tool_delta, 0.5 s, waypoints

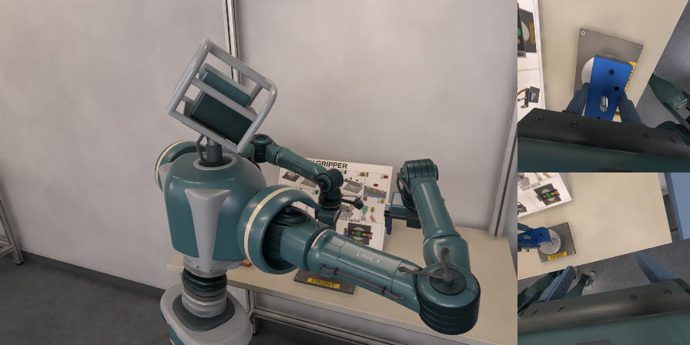R 354 540 836, 17 92 35, 90 -1 -43, 110. L 185 699 1064, 1 100 0, -40 0 -92, 49. Base. Camera 1644, -2 39 92, 100 6 0

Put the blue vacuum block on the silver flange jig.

R500500500 L498501511500499500490 B500500500
